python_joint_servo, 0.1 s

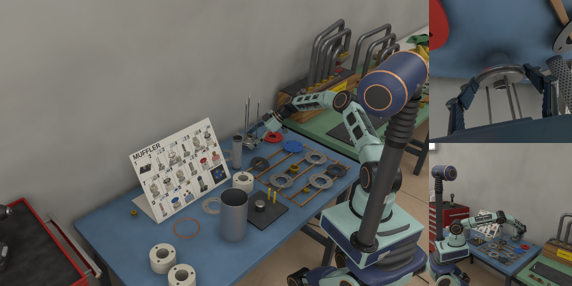R joints 24 71 33 59 19 48 -94, 748 80 49, 27 65 -71, -92 38 -1, 105. Torso joints 283. Base. Camera -637 945 1144, 74 -36 -57, -44 -90 0
arm.servo_j([0.425, 1.234, 0.575, 1.021, 0.323, 0.838, -1.638])
arm.gripper.move(0.105)
torso.move(0.283)
base.move(0.000, 0.000, 0.000)

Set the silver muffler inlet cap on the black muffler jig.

arm.servo_j([0.383, 1.209, 0.477, 1.022, 0.445, 0.857, -1.695])
arm.gripper.move(0.097)
torso.move(0.282)
